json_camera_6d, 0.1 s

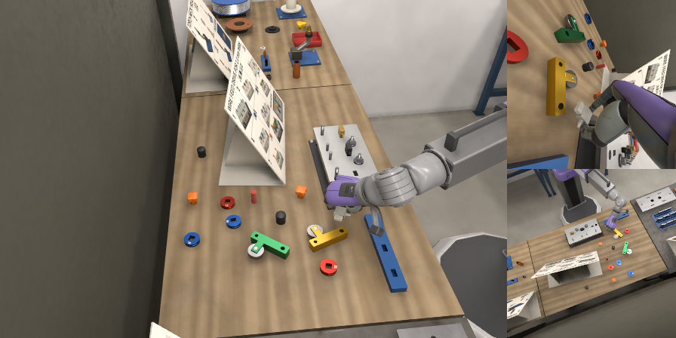R 220 98 1052, 21 36 91, -93 -21 30, 8, tips 15 27 122, 16 66 122, 6 33 78, -8 30 71, -17 31 63. Base. Camera 834, -5 -74 -67
{"arm": {"position": [0.220, 0.098, 1.052], "rotation": [-0.302, 0.908, -0.290, -0.929, -0.213, 0.301], "gripper": 0.008, "thumb": [0.015, 0.027, 0.122], "index": [0.016, 0.066, 0.122], "middle": [0.006, 0.033, 0.078], "ring": [-0.008, 0.030, 0.071], "little": [-0.017, 0.031, 0.063]}, "base": [0.000, 0.000, 0.000]}

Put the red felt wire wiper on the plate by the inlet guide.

{"arm": {"position": [0.224, 0.113, 1.030], "rotation": [-0.239, 0.921, -0.308, -0.953, -0.163, 0.254], "gripper": 0.000, "thumb": [0.016, 0.031, 0.121], "index": [0.016, 0.062, 0.122], "middle": [0.006, 0.033, 0.079], "ring": [-0.008, 0.029, 0.070], "little": [-0.016, 0.030, 0.064]}, "base": [0.000, 0.000, 0.000]}
